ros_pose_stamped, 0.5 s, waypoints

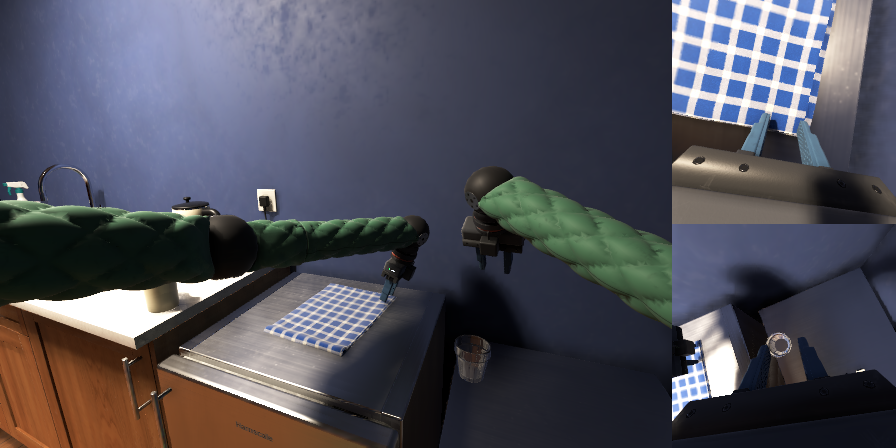R 958 -210 315, 49 -9 -87, -17 -99 0, 39. L 1051 65 158, 3 35 -94, 99 -10 0, 39. Camera 187 -204 591, 87 43 -24, 43 -90 -4
right_pose: {position: {x: 0.9582, y: -0.2101, z: 0.3146}, orientation: {x: 0.962, y: -0.083, z: 0.258, w: 0.022}}
right_gripper: {position: 0.0390}
left_pose: {position: {x: 1.0515, y: 0.0647, z: 0.1579}, orientation: {x: -0.732, y: -0.659, z: -0.129, w: 0.120}}
left_gripper: {position: 0.0390}

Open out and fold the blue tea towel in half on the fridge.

right_pose: {position: {x: 0.9580, y: -0.2096, z: 0.3146}, orientation: {x: 0.962, y: -0.081, z: 0.259, w: 0.022}}
left_pose: {position: {x: 1.0519, y: 0.0645, z: 0.1471}, orientation: {x: -0.731, y: -0.659, z: -0.129, w: 0.120}}
